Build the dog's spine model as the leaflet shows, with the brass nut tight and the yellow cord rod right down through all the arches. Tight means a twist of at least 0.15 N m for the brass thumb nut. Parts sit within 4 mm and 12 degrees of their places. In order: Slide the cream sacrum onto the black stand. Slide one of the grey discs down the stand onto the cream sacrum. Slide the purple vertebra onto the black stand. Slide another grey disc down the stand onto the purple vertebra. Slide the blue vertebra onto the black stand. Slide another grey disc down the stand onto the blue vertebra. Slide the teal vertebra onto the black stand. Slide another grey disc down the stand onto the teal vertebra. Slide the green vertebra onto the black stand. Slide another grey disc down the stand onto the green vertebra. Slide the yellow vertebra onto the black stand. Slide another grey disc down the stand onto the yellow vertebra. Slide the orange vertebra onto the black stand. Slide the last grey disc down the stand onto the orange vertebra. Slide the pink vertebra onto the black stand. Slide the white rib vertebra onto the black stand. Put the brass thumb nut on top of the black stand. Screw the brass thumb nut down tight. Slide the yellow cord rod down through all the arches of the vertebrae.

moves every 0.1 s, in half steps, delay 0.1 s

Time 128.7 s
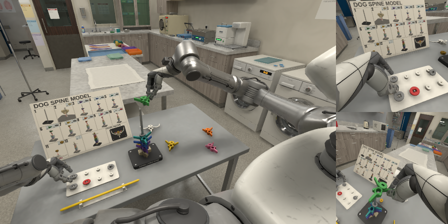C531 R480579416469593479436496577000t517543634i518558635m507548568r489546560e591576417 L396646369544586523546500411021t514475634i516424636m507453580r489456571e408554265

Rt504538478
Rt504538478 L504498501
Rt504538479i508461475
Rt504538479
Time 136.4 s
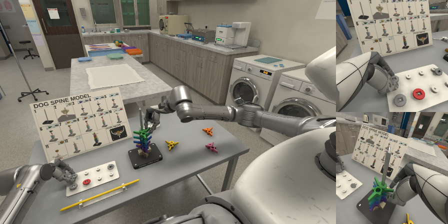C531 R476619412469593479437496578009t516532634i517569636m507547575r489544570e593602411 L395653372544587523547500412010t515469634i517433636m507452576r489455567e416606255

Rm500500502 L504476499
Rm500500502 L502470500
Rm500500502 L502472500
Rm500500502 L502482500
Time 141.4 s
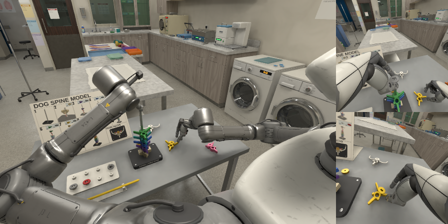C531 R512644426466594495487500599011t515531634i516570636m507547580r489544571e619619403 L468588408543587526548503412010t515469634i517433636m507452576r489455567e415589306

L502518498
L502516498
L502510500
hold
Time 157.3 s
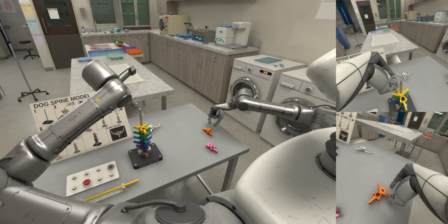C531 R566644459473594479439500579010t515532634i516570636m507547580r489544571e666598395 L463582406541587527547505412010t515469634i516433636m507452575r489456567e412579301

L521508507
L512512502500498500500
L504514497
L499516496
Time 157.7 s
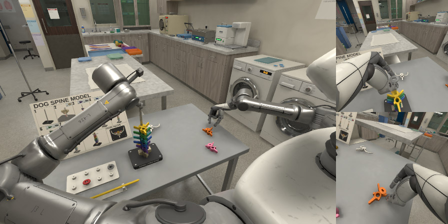C531 R566644459473594479439500579010t515532634i516570636m507547580r489544571e666598395 L468584408541587528549505413010t515469634i516433636m507452575r489456567e413582304

L498516498
L500520498
L500522498
L499520496
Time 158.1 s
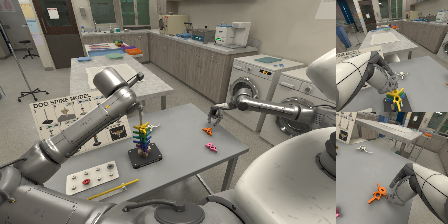C531 R566644459473594479439500579010t515532634i516570636m507547580r489544571e666598395 L468588408541587528549505413010t515469634i516433636m507452575r489456567e414585303

L500516498
L502510498
hold
hold
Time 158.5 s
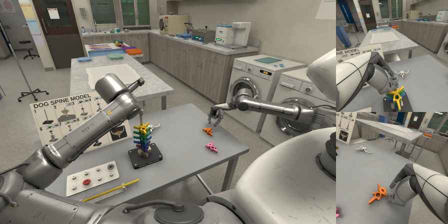C531 R566644459473594479439500579010t515532634i516570636m507547580r489544571e666598395 L468592408541587528549505413010t515469634i516432636m507452575r489456567e414587303

hold
hold
hold
L497496496
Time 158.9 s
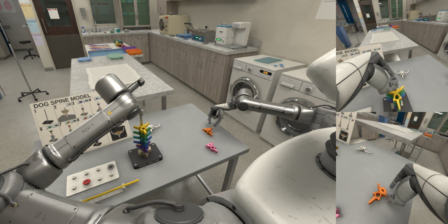C531 R566644459473594479439500579010t515532634i516570636m507547580r489544571e666598395 L468592408541587528549505413010t515468634i516432636m507452575r489456567e414587303

hold
hold
hold
R500510498 L499516496
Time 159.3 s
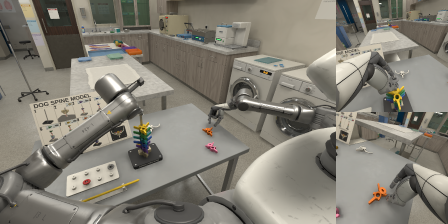C531 R566644459473594479439500579010t515532634i516570636m507547580r489544571e666598395 L467591408541587528549505413010t515469634i516432636m507452575r489456567e414586303

R500524498500502500500e494512499 L499536496
R500530498e494514499 L500556498
R500528498e494514499 L500566498
R500526498 L499560496
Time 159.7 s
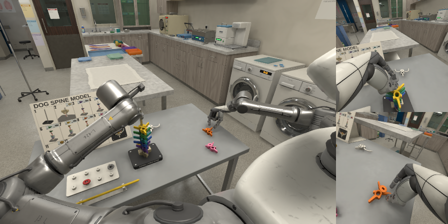C531 R566648459473594479439501580010t515532634i516570636m507547580r489544571e665599394 L468598408541587528549505413010t515468634i516432636m507452575r489456567e414591301

R499520496 L499540496
R499512496 L500524498
L500516498
L499508496
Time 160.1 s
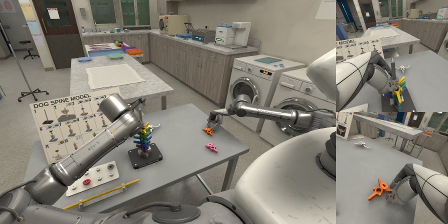C531 R566653459473594479440501580010t515532634i516570636m507547580r489544571e665602394 L467608408541587528549505413010t515468634i516432636m507452575r489456567e415597299

L499502496
Le498494500
Rt500502500i500497500 Lt501496499i500504499
Rt501505500i501494500 Lt500499500i500501500
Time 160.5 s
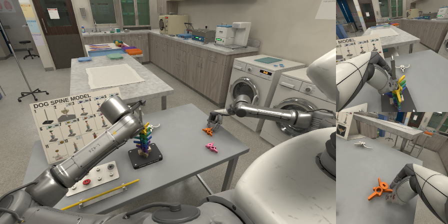C531 R566653459473594479440500580010t515532634i516570636m507547580r489544571e665602394 L467609407541587528549505413009t515468634i516432636m507452575r489456567e415597298

Ri501494500 Lt500501500i500499500
Rt501504500i501494500 L500498498
Rt500504500i500494500 Lt500501500i500499500
Rt500504500i500494500 Lt500501500
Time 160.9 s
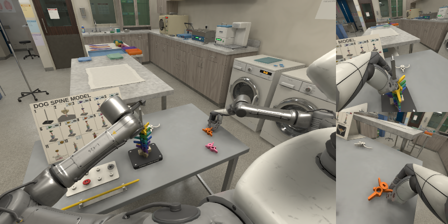C531 R566653459473594479440500580001t516537634i517562636m507547580r489544571e665602394 L467609407541587528549505413011t515469634i516431636m507452575r489456567e415597298

Rt501504500i501494499 Lt500503500i500497500
Rt500501500i501497499 Lt499506500i500493500m500500502r500500501
Rt501516494i503483493m500500499r500500499 Lt499504500r500501503
Rt504531485i506469483m500500496r500500497 Lm500501503r500501504
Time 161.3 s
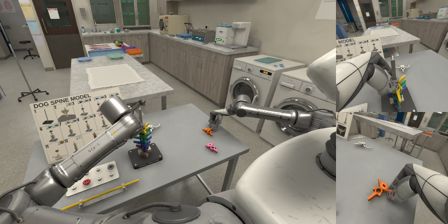C531 R566653459473594479440500580000t517539635i518558636m507547580r489544571e665602394 L467609407541587528549505413017t515473634i517426636m507452576r489456567e415597298

Rt506540477i509460474 Lm499500502
Rt505539478m500500497r500500497 Li500500499m499500502
Rt505538479m500500497r500500497 Lt500502500m500500502r500500501
Rt505538479m500500497r500500497
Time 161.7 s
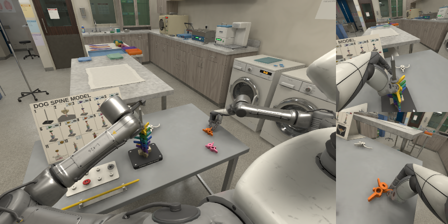C531 R566653459473594479440500580000t517542633i518557635m507547576r489544568e665602394 L467609408541587528549505413019t515473634i517424636m506453579r489457571e415597298

R500496498t505538479m500500497r500500497
R500486498t505538479m500500497r500501497 Lt500502500
R500476498t505538479m500500497r500501497
R500472498t505538479m500500497 Lt500502500
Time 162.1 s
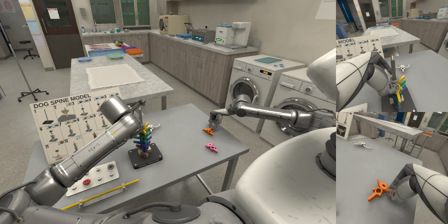C531 R566652459473594479440500580000t517542633i518557635m507547572r489544564e665601394 L467609408541587528549505413019t515474634i517424635m507453580r489457571e415597298

R500474498t505538479m500501497r500501498
R502482498t505538479 Lt500502500
Rt505538479r500501499
Rt505538479r499501499
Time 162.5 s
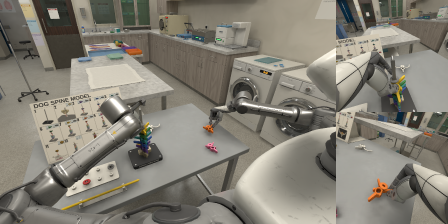C531 R566647459473594479440500580000t517542633i518557635m507548568r489545561e666599394 L467609408541587528549505413019t515474634i517424635m507453580r489457571e415597298

Rt505538479 Lt500503501
R500494498t505538479 L499496496
R497478496t505538479 L497480496
R491458493t505538479 L491464491
R469440483502498500500t505538479 L462464478500502502500t500499500
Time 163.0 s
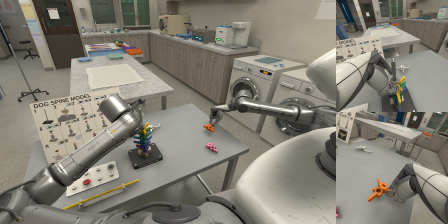C531 R566645459473594479440500580000t517542633i518557635m507548568r488546560e666598394 L467607407541587528549505413021t514476635i517424635m507453580r489457571e415596298

R445432470502496502500t505538479 L437478463501508504500t500499500i499499501
R429430461500496502500t505538479 L437504463501518508500
R424430457500496502500t505538479 L455526471500528514500
R423430460500496502500t505538479 L468540479499532518500
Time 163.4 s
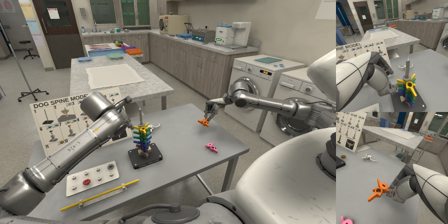C531 R552629451472594479438499578000t517542633i518557635m507548568r488546560e660595400 L455606400539589523538508408021t514476635i516422636m507453580r489457571e410589286

R425432461500496502500t505538479 L477540483499532518500i500501499
R425432461500494502500t505538479 L479542483499532518500
R425430459t505538479 L479542481501534518500
R425428459500496502500t505538479 L478542479501534516500
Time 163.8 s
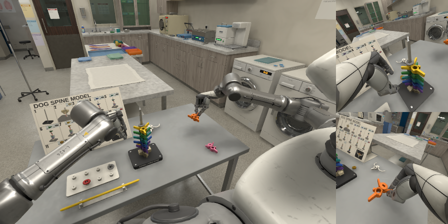C531 R538617444472594479435498576000t517542633i518557635m507548568r488546560e652593405 L451614397532594515516510402021t514476635i516424635m507453580r489457571e409588282

R427430459500496502500t505538479 L479542481499532516500
R427432459500494502500t505538479 L481542481499532518500
R427432459500494502500t505538479 L481542481499534518500
R427430459500496502500t505538479 L481542481499534518500
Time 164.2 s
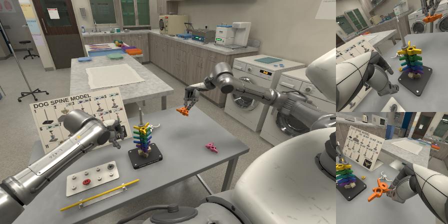C531 R520601435472593478433497574000t517542633i518557635m507548568r488546560e634588413 L445625392521598507487510401021t514476635i516423635m507453580r489457571e408585278

R427430459500496502500t505538479 L481542481501532518500
R425430461501496504500t505538479 L481540481501532518500
R425430459501496504500t505538479e418460517 L479542481499534518500
R427432459500496502500t505538479e417456513 L479542481501534518500
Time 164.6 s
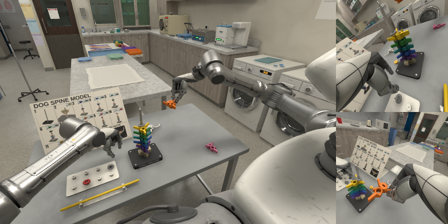C531 R505588427471593477431496572000t517542633i518557635m507548568r488546560e621582417 L441633389511599504466508406021t514476635i516423635m507453580r489457571e408585277

R425438459502496502500t505538479e418456509 L478540479503534518500
R417460463503496504500t505538479e411474502 L478538475505534517500
R414480467501496504500t505538479e410490496 L476536475506532515500
R429498477500496502500t505538479e432496495 L478530479506528513500
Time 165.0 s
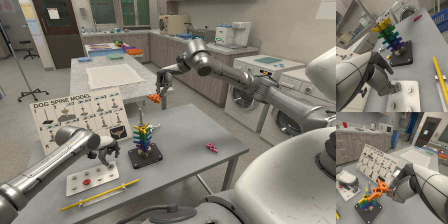C531 R486577418471593477429495570000t517542633i518557635m507548568r488546560e599573419 L434643384498600506440504420021t514476635i516423635m507453580r489457571e408585275

R453506485t505538479e457500495 L485524482506522511500
R479502493t505538479e475506496 L494512489503514506500
Rt505538479e491510497
R504500499500500502500t505538479
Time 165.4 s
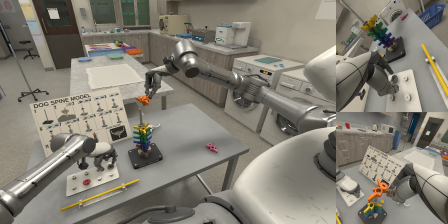C531 R479578416471593477428494569000t517542633i518557635m507548568r488546560e593573418 L432647382495599509431503427021t514476635i516423635m507453580r489457571e408586274

Rt505538479
Rt505538479
Rt505538479
R506498499t505538479
Rt505538479 L504496501
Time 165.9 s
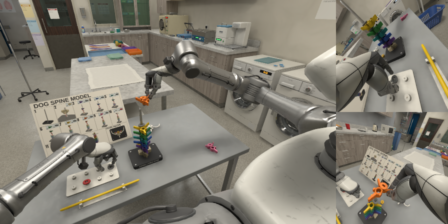C531 R479578417470593477428494569000t517542633i518557635m507548568r488546560e593573418 L432647382495599509432503427021t514476635i516423635m507453580r489457571e408586274

Rt505538479
R504498499t505538479
Rt505538479 L502498498
Rt505538479
R497498492t505538479
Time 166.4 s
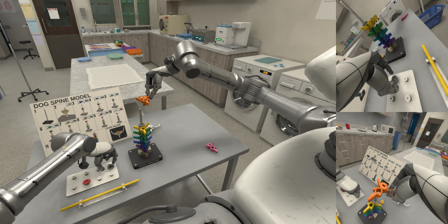C531 R479578417470593477428494569000t517542633i518557635m507548568r488546560e593574418 L432647382495599509432503427021t514476635i516423635m507453580r489457571e408586274

R487500482t505538479
R480506475t505538479
R482512477502500498500t505538479
R492516485t505538479
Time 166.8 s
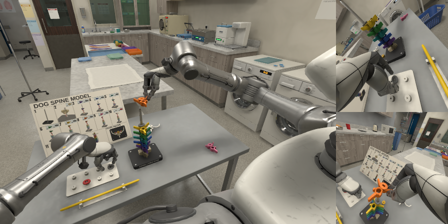C531 R476579414470593477428494569000t517542633i518557635m507548568r488546560e590574417 L432647382495599509432503427021t514476635i516423635m507453580r489457571e408586274

R499518494t505538479
R504522499t505538479
R504522499t505538479
R502522498t505538479
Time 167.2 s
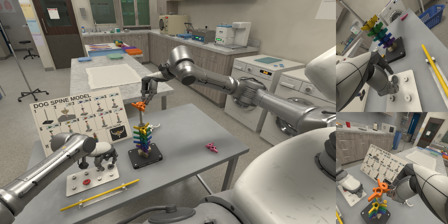C531 R475584412471593478428494569000t517542633i518557635m507548568r488546560e589577417 L432647382495599509432503427021t514476635i516423635m507453580r489457571e408586274

R502518498t505538479
R504512499t505538479
R504504499t505538479
Rt505538479
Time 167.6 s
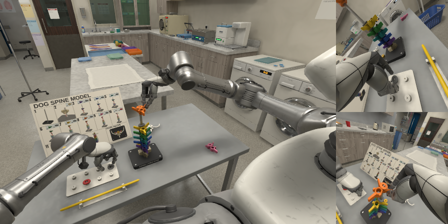C531 R475588412471593478428494569000t517542633i518557635m507548568r488546560e589579416 L432647382495599509432503427021t514476635i516423635m507453580r489457571e408586274

Rt505538479
Rt505538479
R504506499t505538479
R504522499t505538479
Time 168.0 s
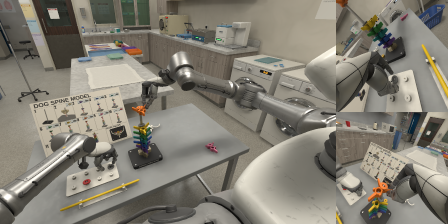C531 R475588412471593478428494569000t517542633i518557635m507548568r488546560e590580416 L432647382495599509432503427021t514476635i516423635m507453580r489457571e408586274

R504542499t505538479
R504560499t505538479
R504558499t505538479e509536494
R504544497t505538479e505526495
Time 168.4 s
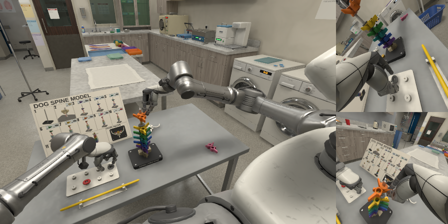C531 R475598412471593478428494569000t517542633i518557635m507548568r488546560e591585416 L432647382495599509432503427021t514476635i516423635m507453580r489457571e408586274

R504528497t505538479e501518496
R504518499t505538479e504512497
R504510499t502520492i504478490
R504504499t500499500i500499500
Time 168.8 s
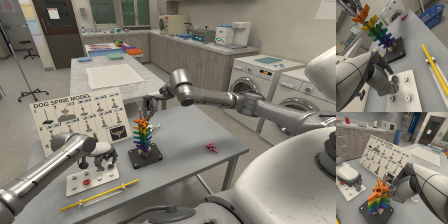C531 R475604412471593478428494569000t517542633i518557635m507548568r488546560e592589415 L432647382495599509432503427021t514476635i516423635m507453580r489457571e408586274

Ri500501500
hold
Rt500500499i500500499
Ri500500499
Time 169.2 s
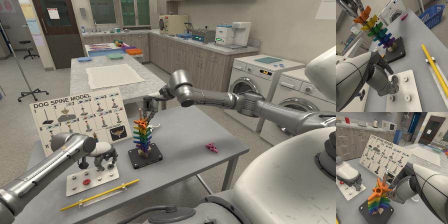C531 R475604412471593478428494569000t517540634i518560636m507548568r488546560e592589415 L432647382495599509432503427021t514476635i516423635m507453580r489457571e408586274

Rt499496499i499504499m500500501r500500501
Rt498491500i498510499m500500502r500498505
Rt499493501m500499507r501497507
R502498498t499497501i499505500m500499505r501498507
